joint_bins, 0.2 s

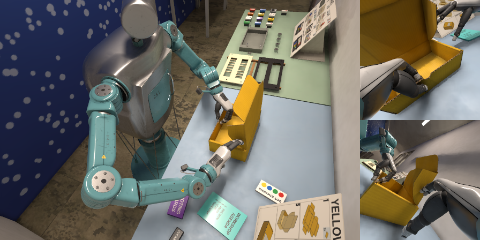R joints 92 63 -113 101 31 30 40, 520 -163 882, 31 64 -71, 32 63 71, 96, tips 15 -12 123, 21 105 124, 4 106 125. L joints 34 24 -44 130 21 -85 55, 430 32 828, -6 -34 -94, -98 20 -1, 0, tips 17 -39 124, 20 -51 124, 8 -51 124. Torso joints 228. Base. Camera 577 -598 1590, -33 57 -75, 91 39 -11

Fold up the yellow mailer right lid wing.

114 131 143 141 144 111 109 255 128 128 128 128 128 128 128 128 128 128 128 128 128 128 128 128 0 128 128 128 128 128 128 128 128 128 128 128 128 128
